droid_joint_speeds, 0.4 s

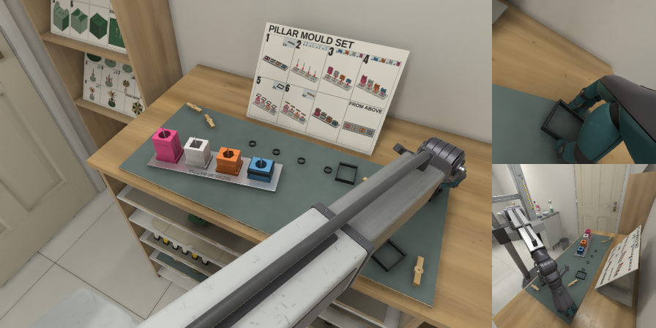R joints 5 79 228 -2 -41 5, 859 -59 28, 2 0 -100, 99 -14 2, 48, tips 15 16 122, 23 79 123, 6 78 123, -8 30 75, -17 31 67. Torso joints 708. Base. Camera 158 -107 710, 46 49 -74, 70 -71 -3

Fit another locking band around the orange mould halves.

[0.00, 0.01, -0.003, 0.00, -0.01, 0.00, 0.64, 0.001, 0.005, -0.004, 0.001, -0.006, -0.002, 0.000, -0.007, -0.003, 0.001, -0.004, -0.014, 0.002, -0.003, -0.015, 0.000, 0.000, 0.000, 0.000]
